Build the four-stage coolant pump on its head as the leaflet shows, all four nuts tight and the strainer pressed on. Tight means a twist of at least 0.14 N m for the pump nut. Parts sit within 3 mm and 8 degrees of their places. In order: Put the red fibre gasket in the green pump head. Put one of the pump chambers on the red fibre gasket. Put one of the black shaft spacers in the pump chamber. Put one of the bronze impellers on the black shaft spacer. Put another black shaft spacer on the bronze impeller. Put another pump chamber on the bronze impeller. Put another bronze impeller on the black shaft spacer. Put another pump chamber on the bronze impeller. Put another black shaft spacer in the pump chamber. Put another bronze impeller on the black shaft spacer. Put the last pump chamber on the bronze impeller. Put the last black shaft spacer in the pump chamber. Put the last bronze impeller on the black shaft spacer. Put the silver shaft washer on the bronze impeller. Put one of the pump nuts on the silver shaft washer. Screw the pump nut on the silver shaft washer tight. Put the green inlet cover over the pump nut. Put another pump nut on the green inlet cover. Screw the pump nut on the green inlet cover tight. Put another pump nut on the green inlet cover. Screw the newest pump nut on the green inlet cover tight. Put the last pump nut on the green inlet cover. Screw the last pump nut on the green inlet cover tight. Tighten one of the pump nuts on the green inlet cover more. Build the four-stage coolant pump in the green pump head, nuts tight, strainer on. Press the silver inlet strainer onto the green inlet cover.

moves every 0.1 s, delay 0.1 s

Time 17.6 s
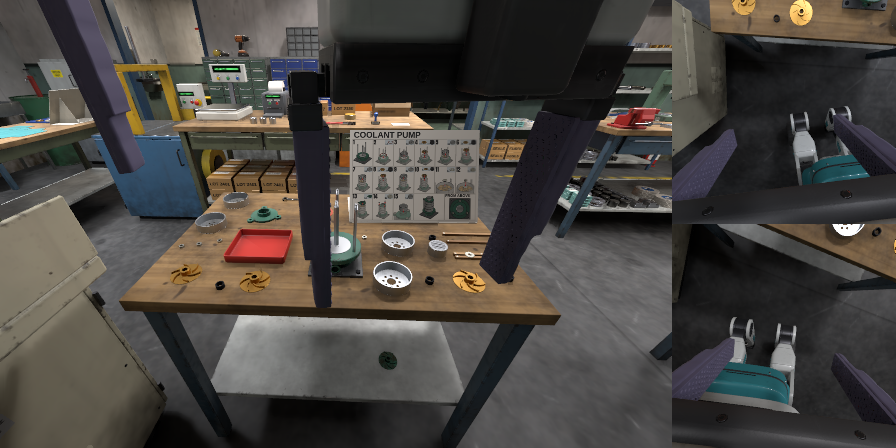C532 R515537287501600500599499517128e580504298 L439521302500600500599500516128e399488248 E490532

hold
R504500502
R511501505e513501496
R520502509e523501492
R528502513e530502489
R532503515e533503486
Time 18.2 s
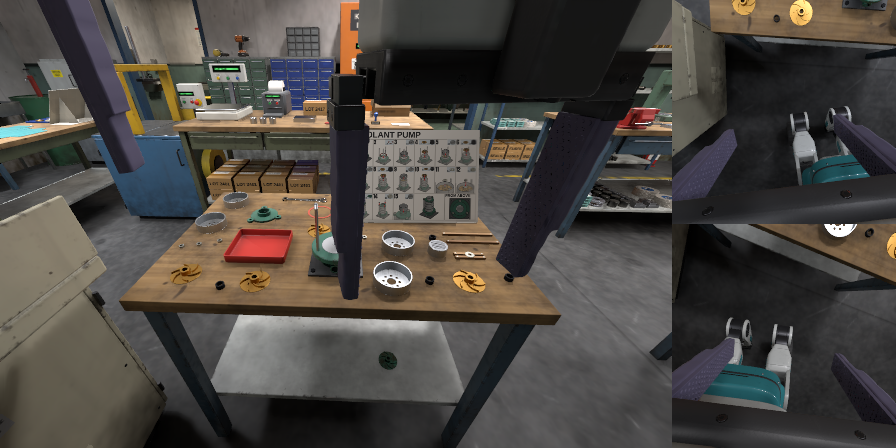C532 R521537289501600500599499517128e586505296 L439521302500600500599500516128e399488248 E490532

R533504516e532504484
R532504516e530504483
R532503515e529502481
R533502515e527501480
R532502515e524501480
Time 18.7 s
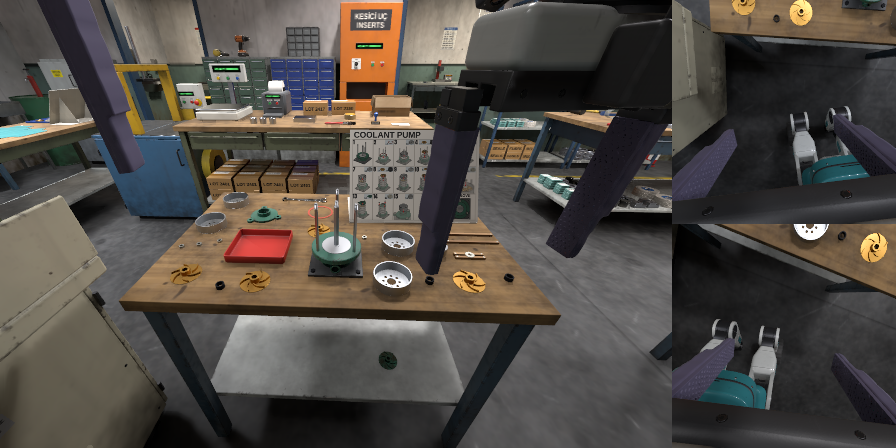C532 R541540299500600500599500517128e606507285 L439521302500600500599500516128e399488248 E490532

R530502514e520501481
R527502513e516501482
R522501511e512501486
R517501509
R510501506e505500495
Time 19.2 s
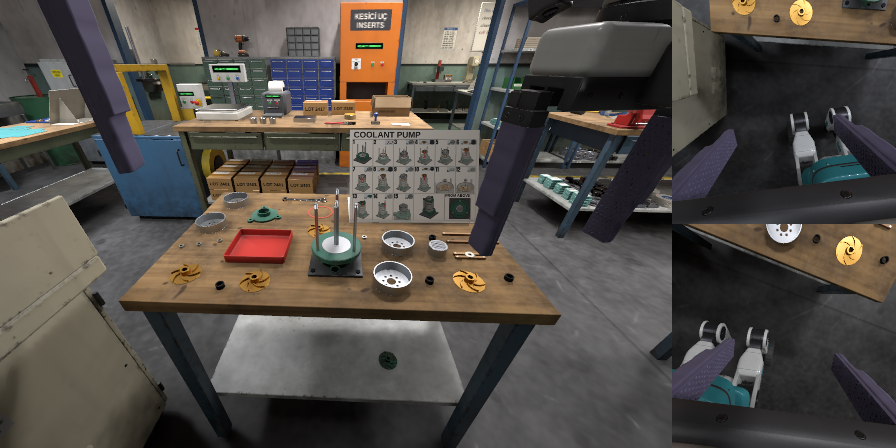C532 R554540305500600500599500517128e614508277 L439521302500600500599500516128e399488248 E490532

hold
R500500500
hold
hold
E503510
E510536
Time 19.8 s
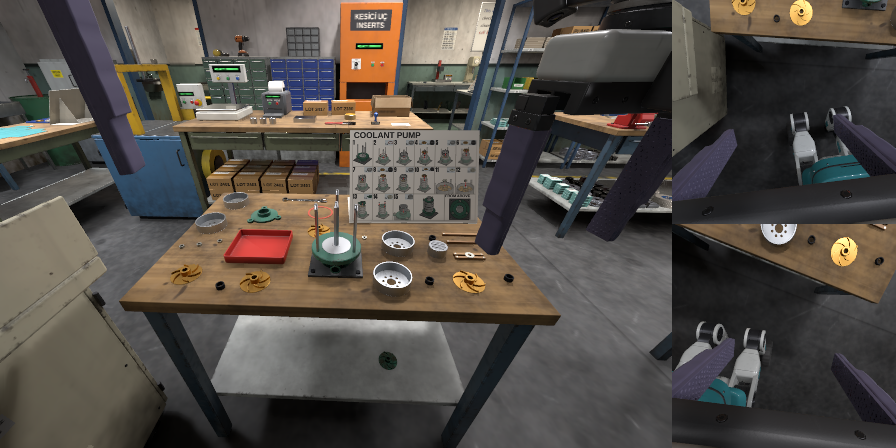C532 R556541306501600500599499517128e615508276 L439521302500600500599500516128e399488248 E490532

E520569
E527596
E530606
E527595
E519566
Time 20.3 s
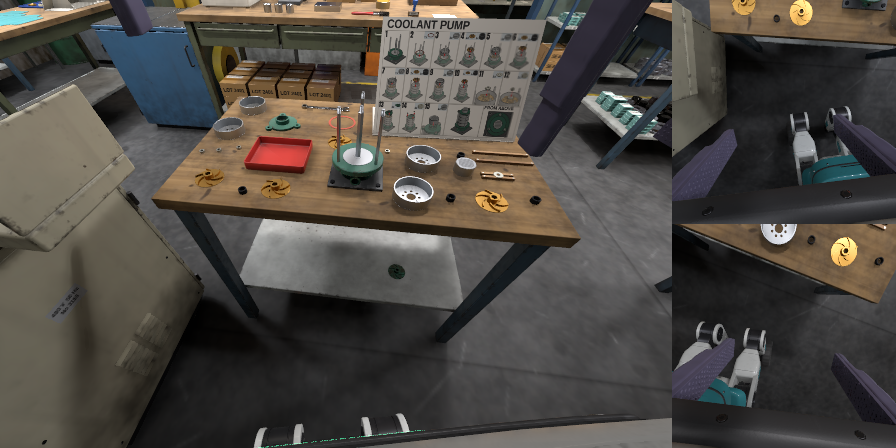C553 R563534303501600500600499507128e619501267 L447514311500600500600500506128e401480262 E496553

hold
hold
hold
hold
hold
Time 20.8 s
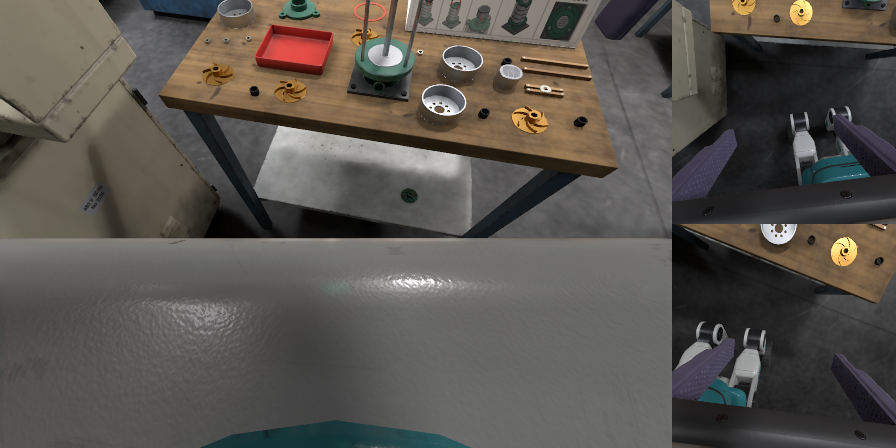C566 R568530302501600500600499500128e621497263 L452510317500600500600500500128e403477272 E500566

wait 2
R500497500 L500497500
R500490500e500491500 L500490500e501491500
R500482500e500482500 L500482500e500482500
R500477500e500477500 L500477500e501478500
R500475500e499477500 L500475500e502478500
R500476500e499478501 L500476500e502479500
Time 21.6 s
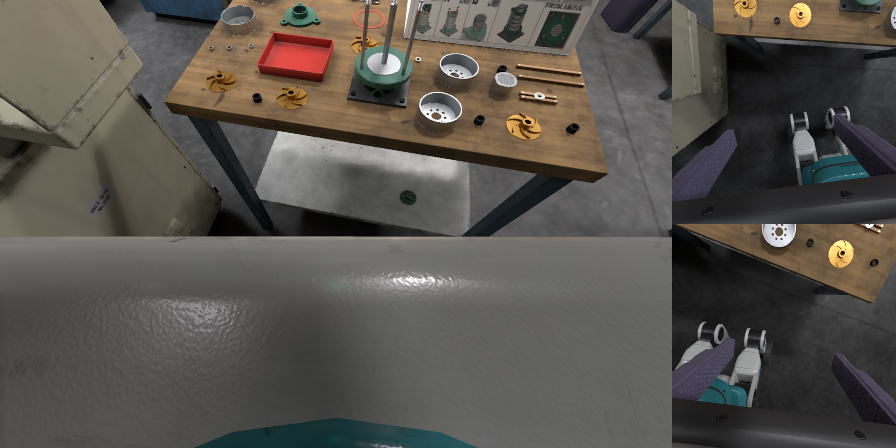C566 R568529302501600500600499500128e621496263 L452509318500600500600500500128e404476272 E500566

R500480500e500480500 L500480500e500480500
R500482500e500481500 L500482500e499480500
R500483500e501481500 L500483500e498481500
R500488500e502485499 L500488500e497484500
R500496500
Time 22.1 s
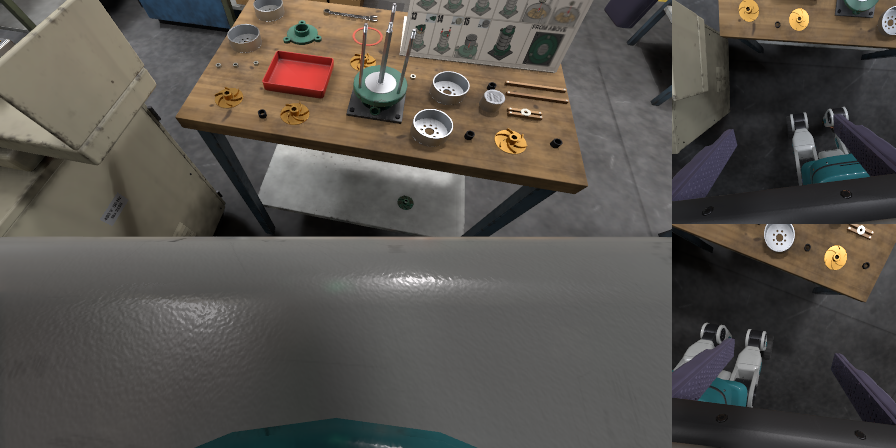C566 R568528302501600500600499500128e621496263 L452509317500600500600500500128e404476272 E500566

hold
hold
hold
hold
B502500503
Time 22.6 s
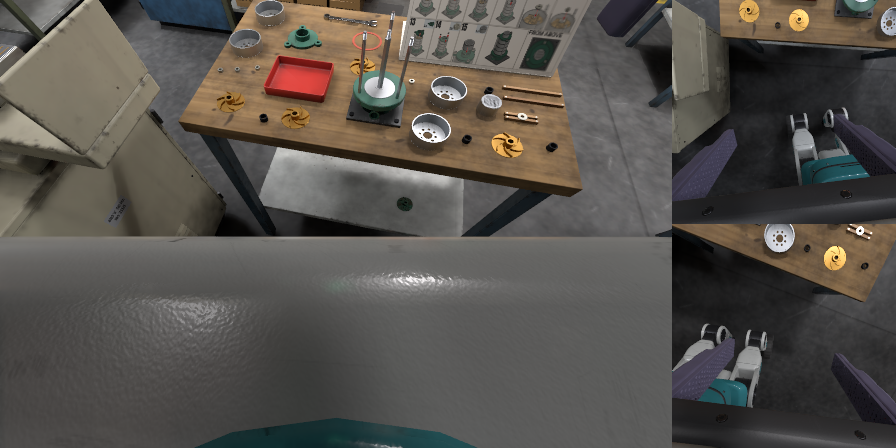C566 R568530302501600500600499500128e621497263 L452510317500600500600500500128e403477272 E500566

B508500516
B517500533
B524501548
R498501503 L498501502 B527502554
B526501550
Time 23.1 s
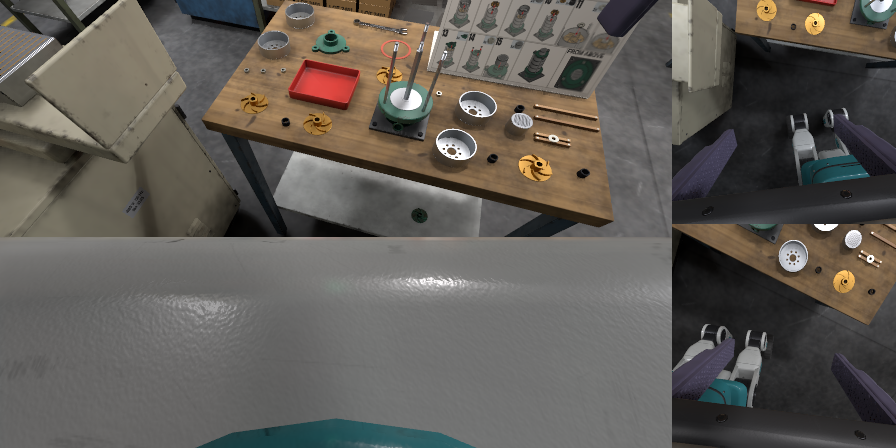C566 R568530302501600500600499500128e622497258 L452510317500600500600500500128e405477272 E500566

B519501538
B510500519
R502499497 L502499498 B506500504
B512500499
B525500499
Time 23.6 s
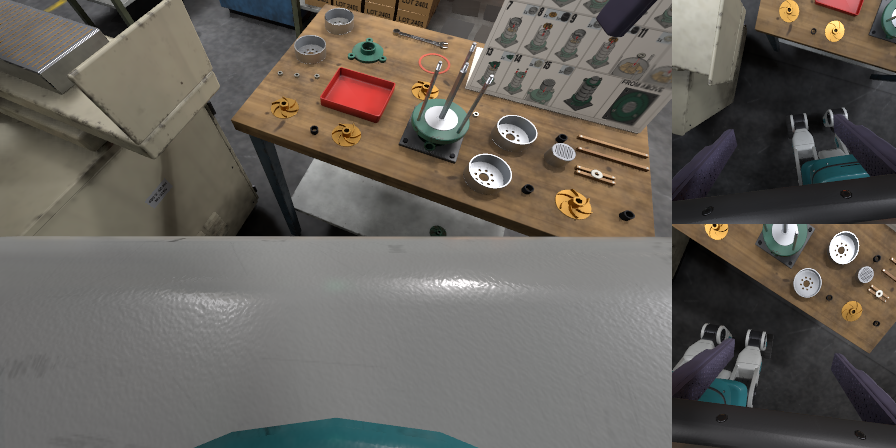C566 R568529302501600500600499500128e621497263 L452510317500600501600500500128e403477272 E500566

B538500500
B548500500
B556500500
B561500500
B563500501
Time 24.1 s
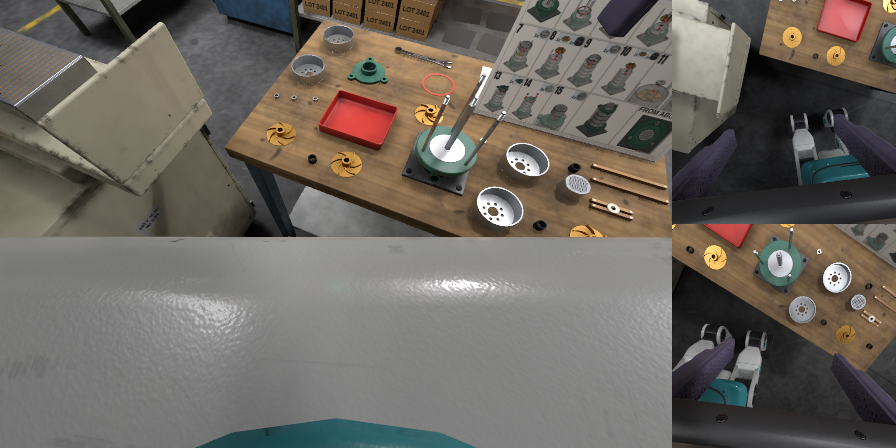C566 R568529302501600500600499500128e621497260 L452510317500600501600500500128e403477269 E500566

B562500501
B559500500
B554500500
B546500500
B536500500
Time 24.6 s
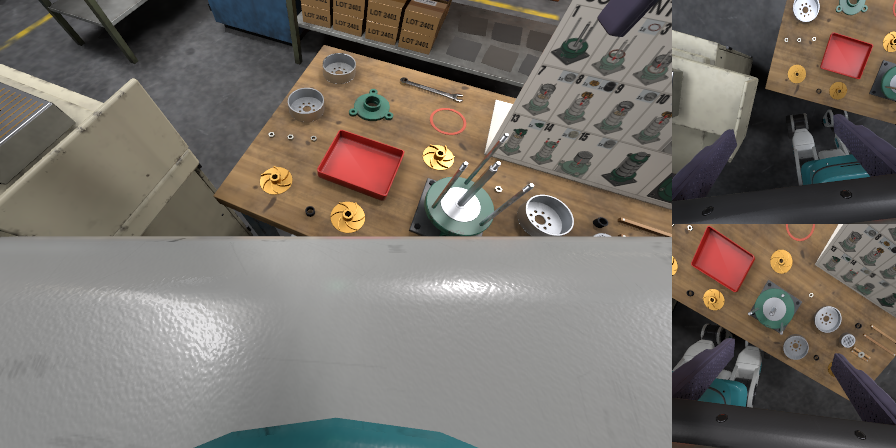C566 R568530302501600500600499500128e621497260 L452510317500600500600500500128e403477269 E500566

B525500500
B514500500
B504500498
B500500495
B500500491
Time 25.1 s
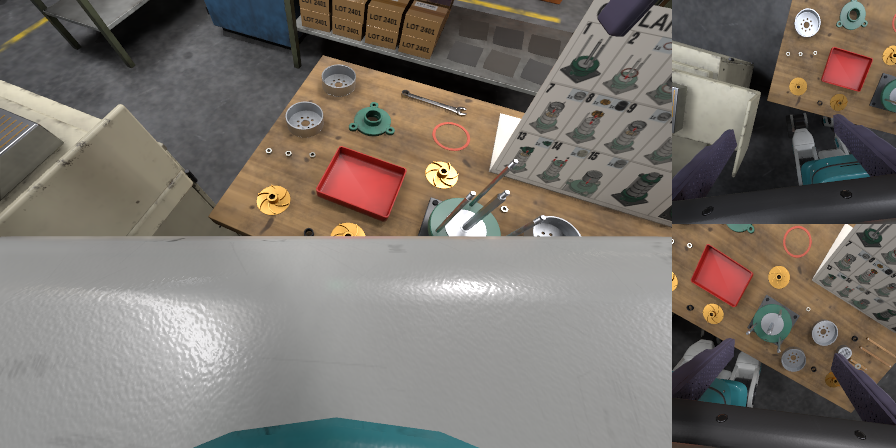C566 R568530302501600500600499500128e621497263 L452510317500600500600500500128e404477272 E500566

B502500490
B502500494
hold
hold
hold
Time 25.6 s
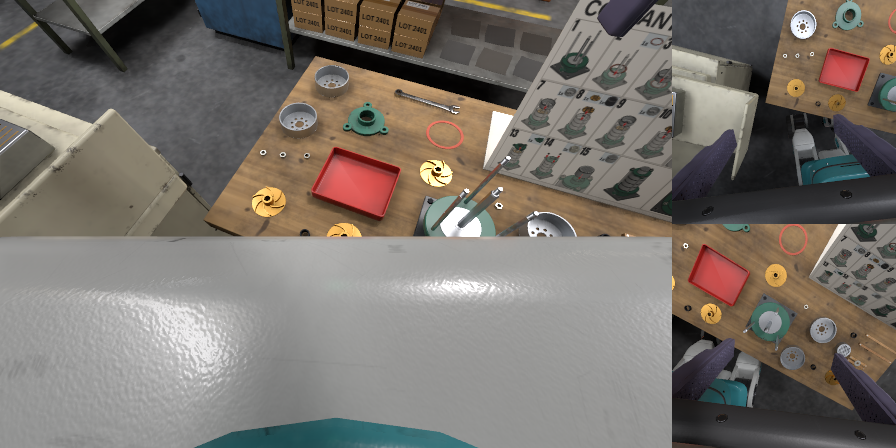C566 R568530302501600500600499500128e621497263 L452510317500600500600500500128e404477272 E500566

hold
hold
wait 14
E497498
E478487
E449469
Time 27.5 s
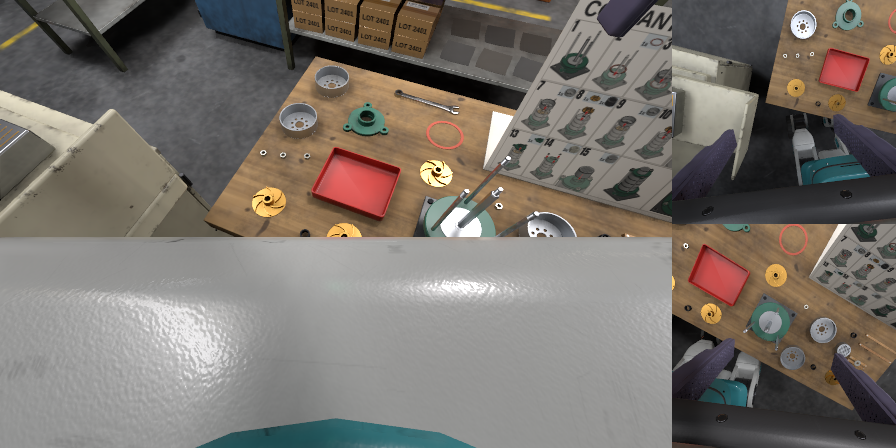C566 R568530303501600500600499500128e621497263 L452510317500600500600500500128e403477271 E500566

E419451
E405443
E412447
E440464
hold
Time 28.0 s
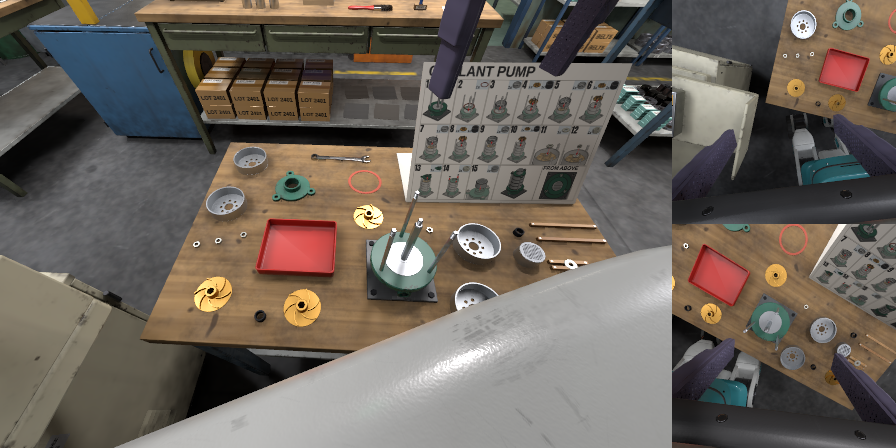C552 R537533320501600500592499538128e602501303 L424514290500600500593500538128e397480229 E478553

hold
hold
hold
hold
hold
R497502502500504500500
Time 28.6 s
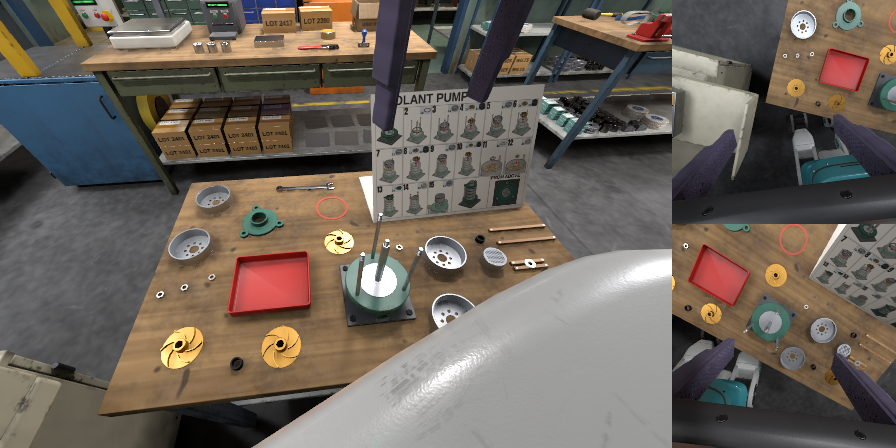C549 R528535323501600500588499548128e594502313 L419515280500600500588500548128e398482217 E471549

R494505505500508500497e498495499
R490508508500512500500e497491497
R488510509500516500496e495491497
R487511510500518500506
R487511511501518501504
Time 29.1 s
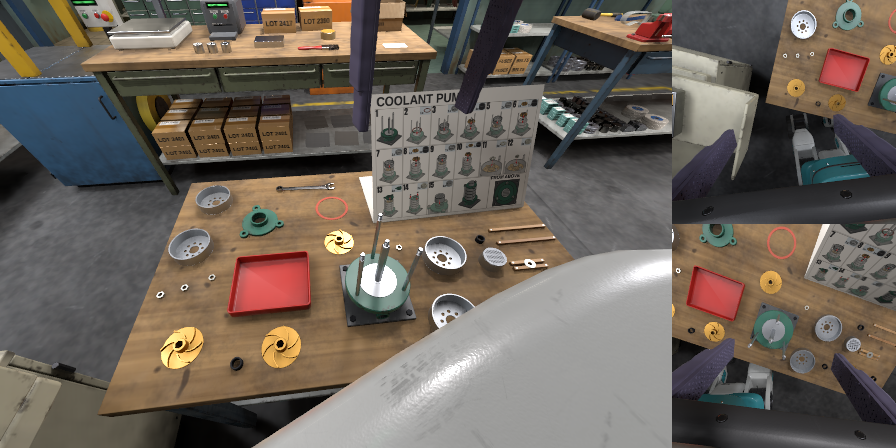C549 R523539326501600500596499528124e592499313 L419515280500600500588500548128e398482217 E471549

R487512511500517501500
R487512510500517500506e491496502
R486511510500518500500
R486510510501518500500
R487511510501517500500
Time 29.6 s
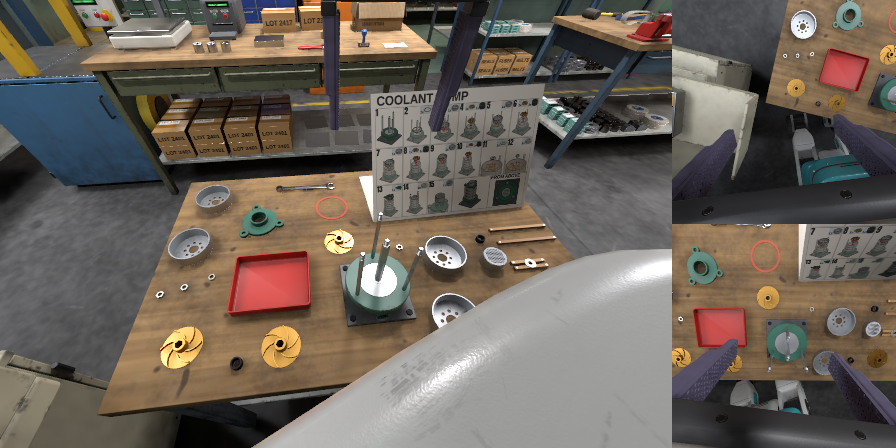C549 R515545332501600500599499490120e585497315 L419515280500600500588500548128e398482217 E471549

R487511511500517501497
R487511511500517501500
R487511510500517500500
R487511510501518500500e489496502
R488511510501518500496
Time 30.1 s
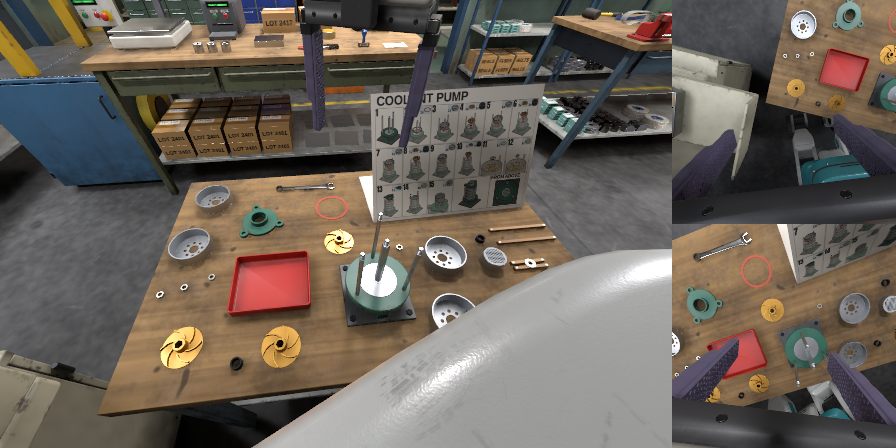C549 R508552338501600500590499457117e578496317 L419515280500600500588500548128e398482217 E471549

R487510511500517501500
R487511511500517501500
R487512511500517500500
R487512511500517500497
R489513514501517500500e488499503
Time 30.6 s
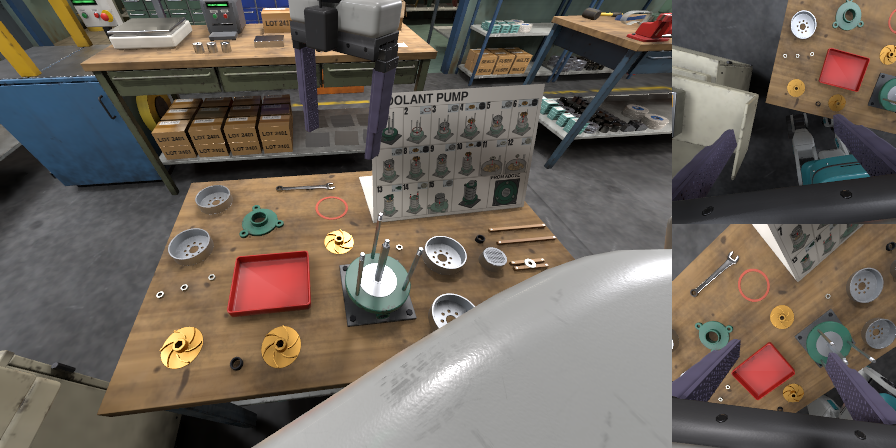C549 R501557344501600499574499432110e572496319 L419515280500600500588500548128e398482217 E471549

R491516518501518501500
R495521523500518501500
R498527527500517500497
R499530530501517500500
R499531531501517500500
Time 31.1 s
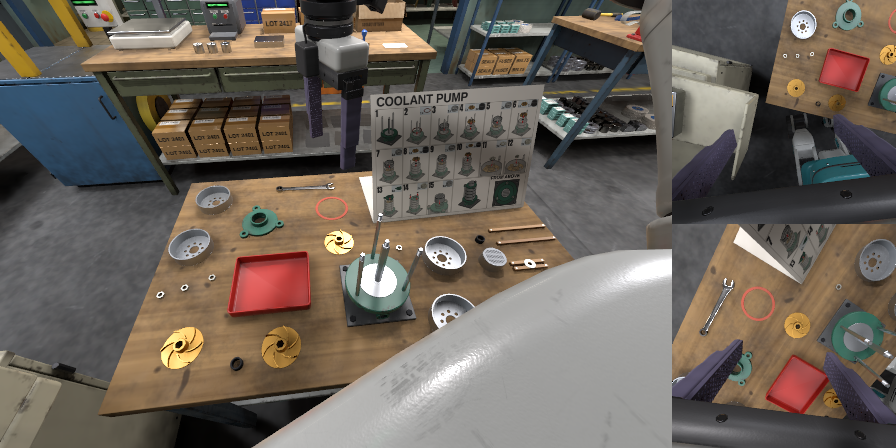C549 R498569356501600499546499411107e566499323 L419515280500600500588500548128e398482217 E471549

R499530532500517500500
R499530532500517501497
R500531529501517501507e486514506
R500533524501515500500
R499536515501508500500e494523509
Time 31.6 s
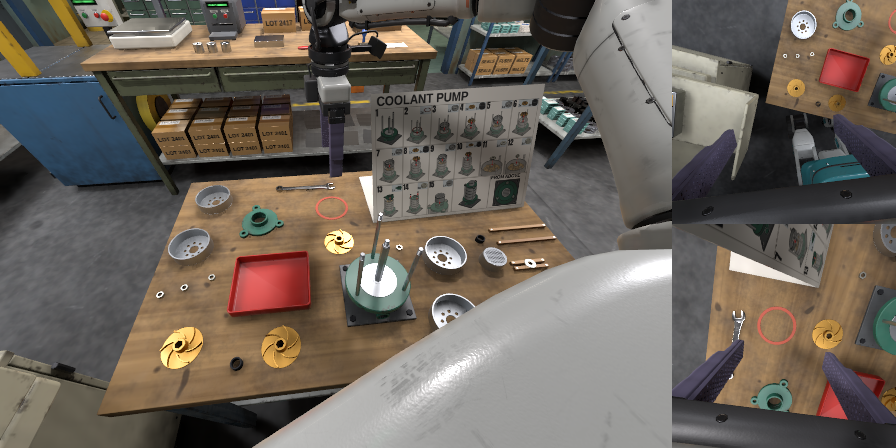C549 R498586372500600498515498401104e558508327 L418515280500600500588500548128e398481217 E471549

R499540506
R500539502
R500535500501500500500
R500526500
R500518500
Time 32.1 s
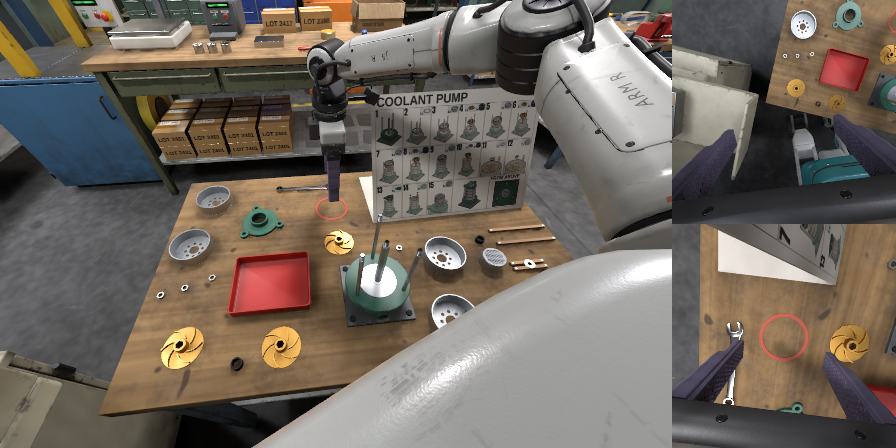C549 R498607375501600499510499401104e555520331 L419515280500600500588500548128e398482217 E471549

R500509500
hold
R500500500
hold
R500501500
R500505500
R500510500
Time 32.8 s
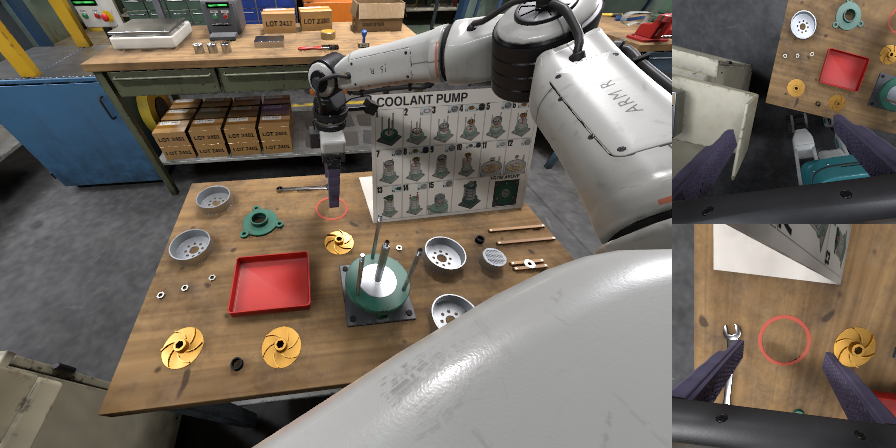C549 R497611375500600499511499401104e555522332 L419515280500600500588500548128e398482217 E471549

R500517500
R500522500
R500522500
R500518500
R500513499
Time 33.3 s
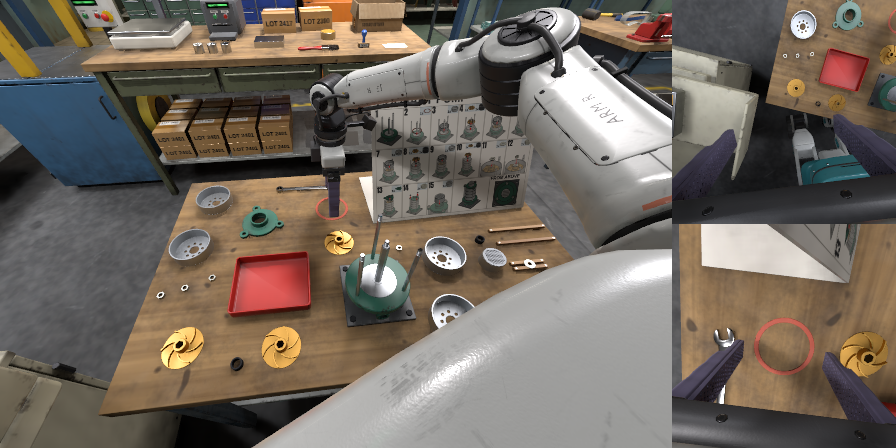C549 R497621375500600499511499401104e553528333 L419515280500600500588500548128e398482217 E471549

R500509499
R500508499
R500506500
R500504500
R500503500
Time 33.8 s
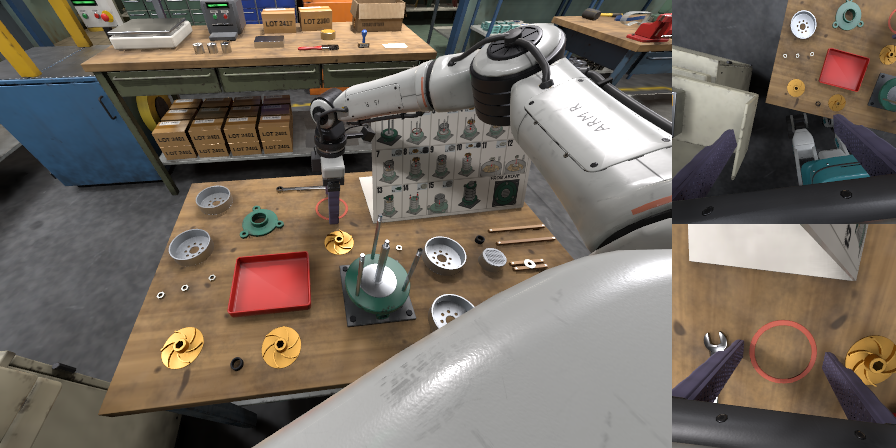C549 R497626375500600499511499401104e553530333 L419515280500600500588500548128e398482217 E471549

hold
hold
hold
R500500500500500500497
hold
hold
